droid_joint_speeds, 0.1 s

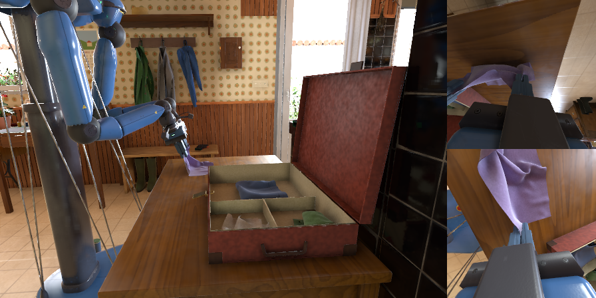R joints -48 -2 106 -9 -85 -41, 383 68 96, 33 13 -93, 94 -5 33, 6. L joints 11 -21 123 11 -84 151, 373 230 96, 33 -12 -94, 32 95 -1, 2. Torso joints 705. Base. Camera 505 -1019 388, 5 97 -24, 100 -6 -2

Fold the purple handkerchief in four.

[-0.11, -0.09, -0.14, 0.02, 0.18, 0.12, 1.00, 0.07, -0.11, -0.15, 0.02, 0.11, -0.09, 0.94, 0.000, 0.000, 0.000, 0.00]
